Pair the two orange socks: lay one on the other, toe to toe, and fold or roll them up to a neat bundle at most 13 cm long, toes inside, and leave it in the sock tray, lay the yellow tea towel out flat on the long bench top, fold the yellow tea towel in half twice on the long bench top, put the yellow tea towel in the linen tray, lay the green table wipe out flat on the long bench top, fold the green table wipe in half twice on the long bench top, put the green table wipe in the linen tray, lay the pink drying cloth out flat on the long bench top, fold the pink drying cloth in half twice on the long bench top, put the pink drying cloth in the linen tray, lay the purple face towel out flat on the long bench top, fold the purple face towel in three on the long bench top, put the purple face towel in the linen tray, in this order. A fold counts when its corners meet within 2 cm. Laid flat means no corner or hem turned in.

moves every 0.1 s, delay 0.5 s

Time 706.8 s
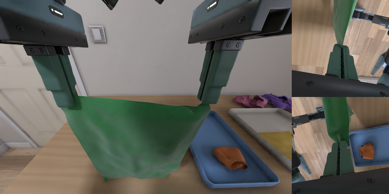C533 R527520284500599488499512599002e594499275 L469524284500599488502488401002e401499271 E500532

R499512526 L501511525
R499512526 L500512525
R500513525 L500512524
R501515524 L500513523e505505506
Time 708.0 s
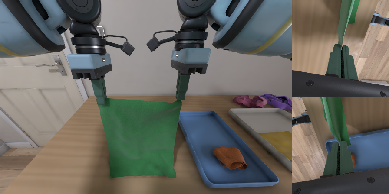C533 R527540315500599489499511599002e588511284 L469543313500599488501488401002e406510281 E500532

R499521519 L500519518502500500500
R500521519502500500500 L500520519
R500522519 L500521518502500500500
R500521519502500500500 L500521517
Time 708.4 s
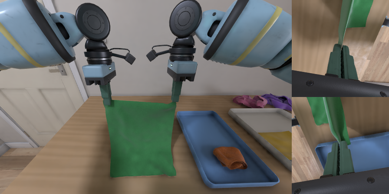C533 R527547323500600490499510600002e586515286 L469550322500599490501490401002e409514284 E500532

R500521518502500500500 L500521517502499500500
R500521517502500500500e495508503 L500521517502500500500
R500522517502500500500 L500521517502500500500e505508504
R500521518503500500500 L500522517503500500500
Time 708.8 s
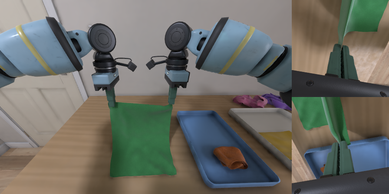C533 R527555330500600492499508600002e584520289 L469557329500600492501492400002e411518286 E500532

R499521519504500500500 L500521517504500500500
R500525518504500500500 L500524517504500500500
R499523518504500500500 L500521518504500500500
R500521518504500500500 L500521518504500500500
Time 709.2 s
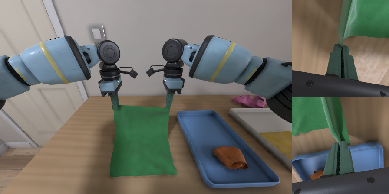C533 R527564338500600494499506600002e581523290 L469566336499600494501494400002e413522288 E500532

R500521518504500500500 L500521518504500500500
R500522518504500501500 L500522518504500500500e507508503
R500522519506500500500 L500521518505500500500
R501521521508500500500 L500520519508500500500
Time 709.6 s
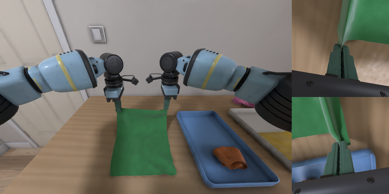C533 R527576347500600500499500600002e579529292 L469578345500600500501500400002e415528290 E500532

R500523520509500500500 L499522519509500500500
R500522518510500501500 L499522517510500500500
R500524509509500500500 L500523509509500500500
R500524500506500500500 L500522500506500500500
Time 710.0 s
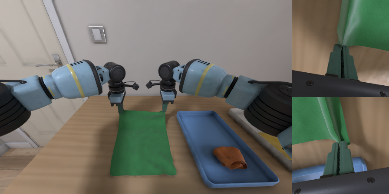C533 R527586354500600505499495600002e575535294 L469587352499600505501505400002e418533292 E500532

R499519494502500500500 L500517495502500500500
R499512493498501500500 L500511493498500500500
R500506495 L500506495
R500502499499500500500
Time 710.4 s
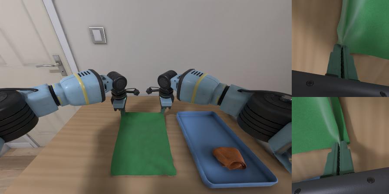C533 R527596362499598518499482598002e576540294 L469597359499598518501518402002e417538293 E500532

hold
R501500500
hold
hold
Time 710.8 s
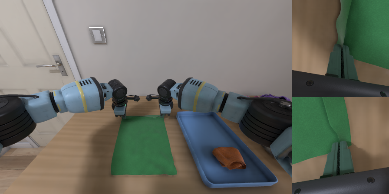C533 R526603361500598520499480598002e578543294 L469602358500598520501520402002e416541293 E500532

R500504501493500500500 L500503500493499500500
R499506501487500500500 L500505500487499500500
R499507501486500499500 L500506501487500500500
R500506501489500499515 L499504502490501500515
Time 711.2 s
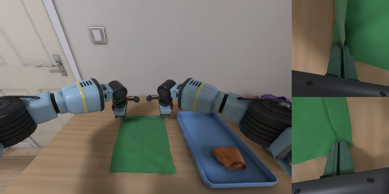C533 R527603360500598520499480598002e578543294 L469603358499598519501519402002e416541292 E500532

R499504501494500500508 L500502503494500500507
R499504502497500500508 L500502505497500500507
R500504504 L500502506
R500504505499500500507 L500502507499500500515
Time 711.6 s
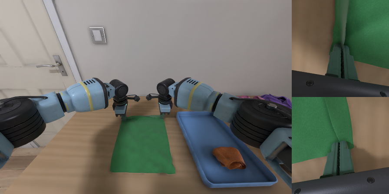C533 R526604361500600506499494600000e569545295 L469605357499600505502505400002e422543294 E500532

R500504505 L499502507
R500504504500500500506 L500502506500500500509
R500503505 L500502507
R500503505500500499506 L500502507501500500508
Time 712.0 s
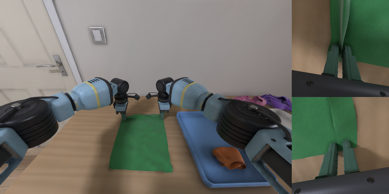C533 R526604362500600500499500600012e562546295 L469605359500600499501499400016e428544295 E500532

R499503504 L500502507
R499502504500500500507 L500503507500500500508
R500502505 L501503507
R500502505 L501502507
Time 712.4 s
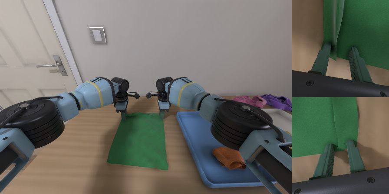C533 R526604364499600499499501600024e558547295 L469605362500600498502498400032e433545296 E500532

R500500503501500499500 L500500504501500500500
R500496500502500499500 L500496501502500500500
R500488497503500500500 L500488498503500500500
R500480494 L501481495503500500500
